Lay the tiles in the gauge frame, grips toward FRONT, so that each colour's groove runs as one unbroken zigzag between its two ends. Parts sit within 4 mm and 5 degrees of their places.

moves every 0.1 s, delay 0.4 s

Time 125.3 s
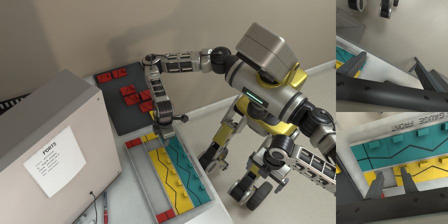C553 R495778427498600498540499408038e483735495 L582746364500600500568500427110e645711333

R496502549500499499500
R498503548
R501504541
R503505532501500500500
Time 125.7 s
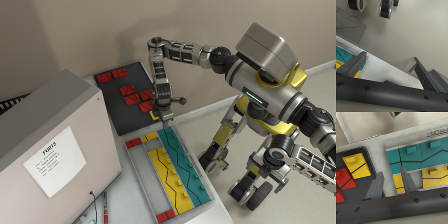C553 R494778448499600499540499408038e488730518 L582746364500600500568500427110e645711333

R502506522
R501506513
R500504506
R500501502
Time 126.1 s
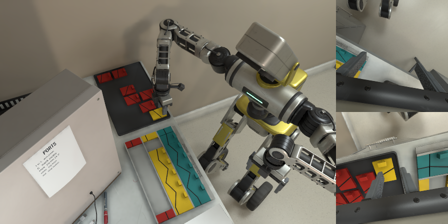C553 R494779468499600499540499409038e502720538 L582746364500600500568500427110e645711333

hold
hold
R500505500
R500511499
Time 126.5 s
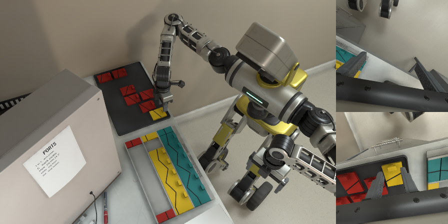C553 R494781473499600499540500409038e507716543 L582746364500600500568500427110e645711333

R500514499
R500513500
R500510500
R500507500
hold
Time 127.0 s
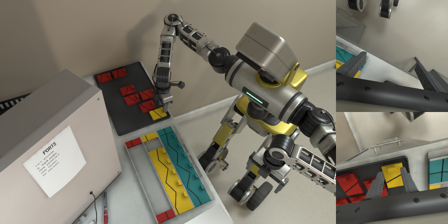C553 R495783473500600499540500409038e507717543 L582746364500600500568500427110e645711333

hold
R500500500500500500462
hold
hold
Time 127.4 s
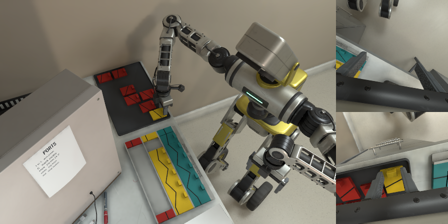C553 R495788473500600499540500409038e506717542 L582746364500600500568500427110e645711333

hold
hold
hold
R500494500
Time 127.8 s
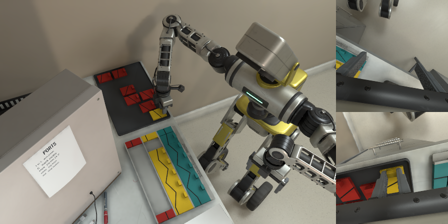C553 R495788473500600499540500408021e506717542 L582746364500600500568500427110e645711333

R500488498
R498483491501500501500
R495482482501500503500
R492485470502500504500
R491491460502500505500
R493495455502500505500e468522451
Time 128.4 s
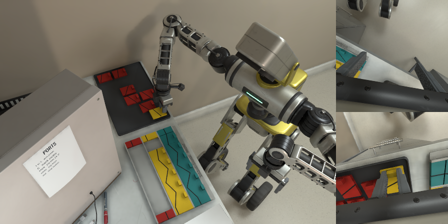C553 R495785472499600500540500408021e506717543 L582746364500600500568500427110e645711333

R497498454502500505500e472518447
R497500454502500506500
R497501456502500505500
R497501462502500504500
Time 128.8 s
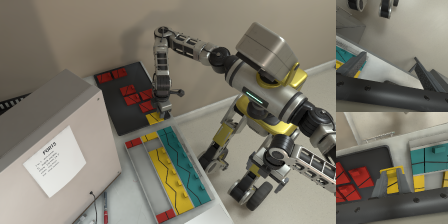C553 R491779457493600502540505409021e496725531 L582746364500600500568500427110e645711333

R497502469501500504500
R498503478500500503500
R499503487500500502500
R499502494
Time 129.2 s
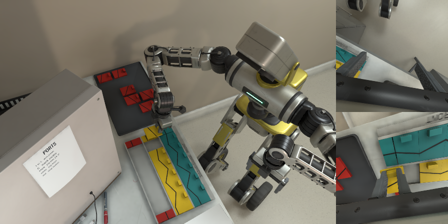C553 R490779438486599506539511409021e485733507 L582746364500600500568500427110e645710333

hold
hold
hold
hold
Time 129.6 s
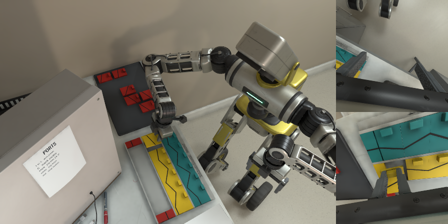C553 R489780429482598507539514409021e483735496 L582746364500600500568500427110e645710333

hold
R500500501
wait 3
R500506499
R501512499500500501500
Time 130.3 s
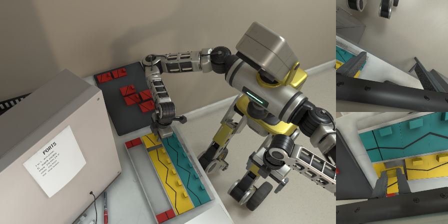C553 R489780429482598507539514409021e483735495 L582746364500600500568500427110e645710333

R501513499
R502510499
R505505498
R508502496499500499500
R506502497497500494500
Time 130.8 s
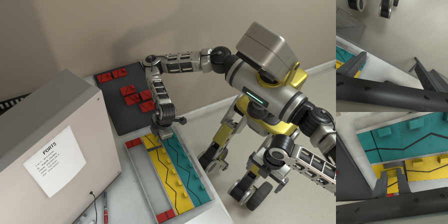C553 R489783429481598507539514409021e484737495 L582746364500600500568500427110e645710333

R502503499495499489500
R501505499494499488500
R501505500495499489500
R501504500497499493500
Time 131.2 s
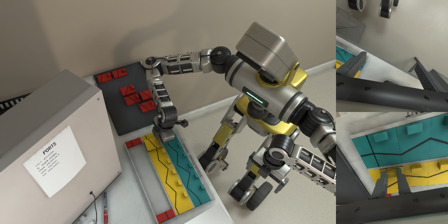C553 R491786428481598507538514409021e484738494 L582746364500600500568500427110e645710333

R500503501
hold
hold
hold
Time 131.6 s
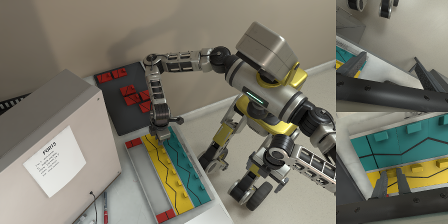C553 R490787429496600500540501408021e485738500 L582746364500600500568500427110e645710333

R500501501500500499517
hold
R500501501500500500500
hold
hold
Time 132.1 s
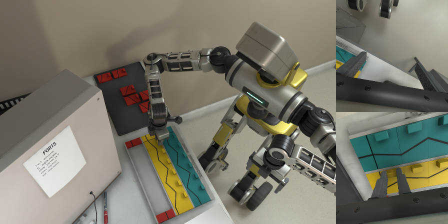C553 R490788429498600499540500408021e485738501 L582746364500600500568500427110e645710333

hold
R500493500
R500486501
R499480509
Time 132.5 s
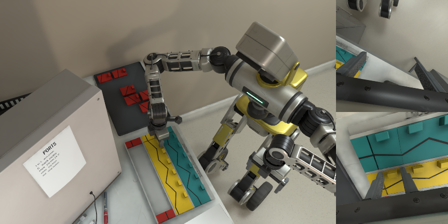C553 R490788429499600499540499408038e485738501 L582746364500600500568500427110e645710333

R498478520
R496483536
R494491547
R494497553
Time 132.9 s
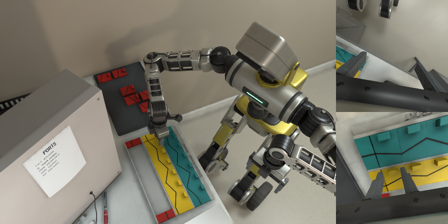C553 R490784430499600499540499408038e485737501 L582746364500600500568500427110e645710333

R493500554
R493500554
R493500554501500499500
R492500554e538472540
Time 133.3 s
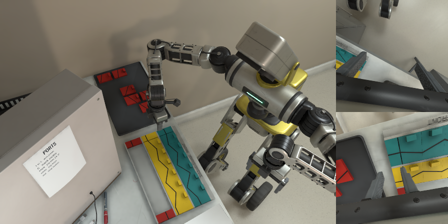C553 R488778447499600498540499408038e488731516 L582746364500600500568500427110e645710333

R492500554e541474535
R493501554e542475529
R494502552e540477523
R495504545
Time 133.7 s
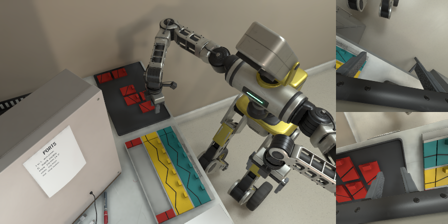C553 R485778471499600499540499408038e502720539 L582746364500600500568500427110e645710333

R495505535
R497506524
R499506515
R499504508
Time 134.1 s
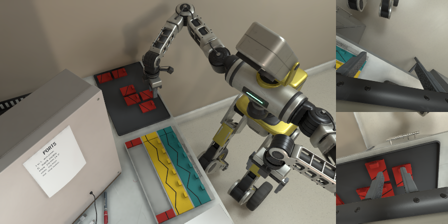C553 R482778494500600499540499408038e520709552 L582746364500600500568500427110e645710333

hold
hold
hold
hold
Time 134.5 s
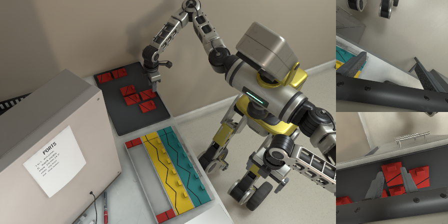C553 R481781503500600499540499408038e527705555 L582746364500600500568500427110e645710333

R501506499
R501511499
R500513499
R500512499
R500510500
R500507500
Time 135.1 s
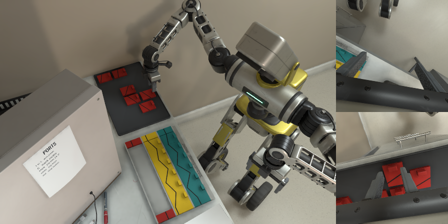C553 R481782503500600499540500408038e527705554 L582746364500600500568500427110e645710333

R500504500
hold
hold
R500500500500500500462
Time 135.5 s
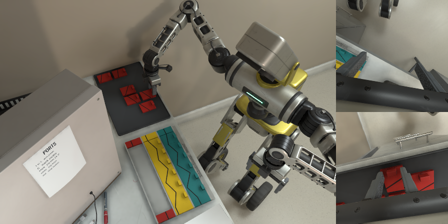C553 R481787503500600499540500408038e525705554 L582746364500600500568500427110e645710333

hold
hold
hold
hold
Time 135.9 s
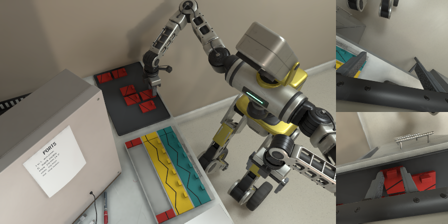C553 R481788503500600499540500408038e525705554 L582746364500600500568500427110e645710333

hold
R500494499
R500487497
R501482488
R503481477
